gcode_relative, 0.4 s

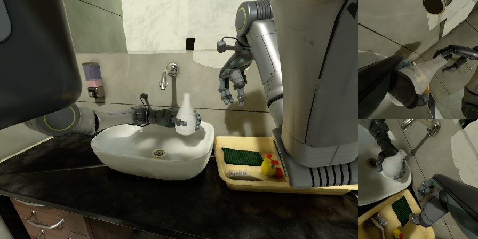R 628 -312 271, -1 -24 -97, 86 49 -12, 54, tips 18 20 148, 28 92 149, 7 91 149, -12 48 78, -26 47 71. L 627 -162 182, -59 -81 -6, -81 59 0, 55, tips 20 -18 147, 24 -92 149, 5 -88 149, -15 -92 145, -33 -101 129. Camera 56 -260 415, 90 23 -36, 24 -97 -2

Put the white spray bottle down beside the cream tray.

T1 G91 G1 X9.4 Y88.2 Z34.3 A9.9 B-0.4 C6.4 S54.6
T2 G91 G1 X0.0 Y0.0 Z0.0 A0.0 B0.0 C0.0 S39.8
